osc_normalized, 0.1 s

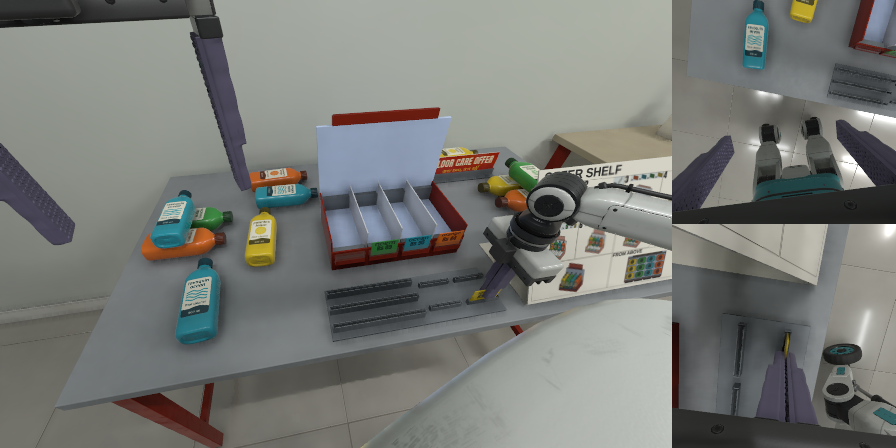R 252 -492 46, 0 0 -100, -94 34 0, 1. L 373 -1 412, 0 0 -100, 0 -100 0, 128. Base. Head -30 43. Camera 142 -41 547, 63 -37 -68, -50 -87 0

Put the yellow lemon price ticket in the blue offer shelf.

[0.003, 0.005, 0.035, 0.000, 0.000, 0.000, 1.00, 0.000, 0.000, 0.000, 0.000, 0.000, 0.000, -1.00, 0.000, 0.000, 0.000, 0.000, 0.000]
